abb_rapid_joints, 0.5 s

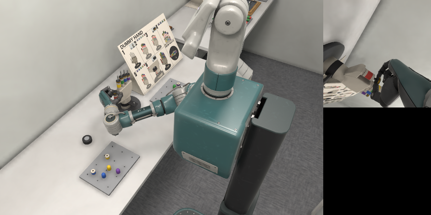R joints 32 20 -60 77 -53 -94 10, 590 -231 923, 9 -100 1, 100 9 2, 7, tips 17 30 107, 18 61 108, 7 44 65, -10 42 58, -21 41 52. Torso joints 776. Base. Camera -84 516 1809, 35 -61 -71, -87 -50 0
MoveAbsJ [32.0,19.6,-59.7,76.5,-52.8,-94.3,9.9], vmax, fine, tool0;
g_MoveTo 7.1;
Set_thumb [17.4,30.4,107.0];
Set_index [18.3,61.0,107.6];
Set_middle [6.6,44.0,64.7];
Set_ring [-9.8,41.9,57.7];
Set_little [-21.3,40.9,52.3];
Set_torso [775.8];
Set_base [0.0,0.0,0.0];

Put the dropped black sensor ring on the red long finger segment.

MoveAbsJ [31.8,19.2,-59.8,75.3,-53.0,-93.9,10.8], vmax, fine, tool0;
g_MoveTo 0.0;
Set_thumb [16.4,33.4,105.0];
Set_index [19.0,56.3,105.8];
Set_middle [6.6,44.0,64.6];
Set_ring [-10.0,41.4,58.2];
Set_little [-20.9,41.0,52.3];
Set_base [0.1,-0.1,0.0];
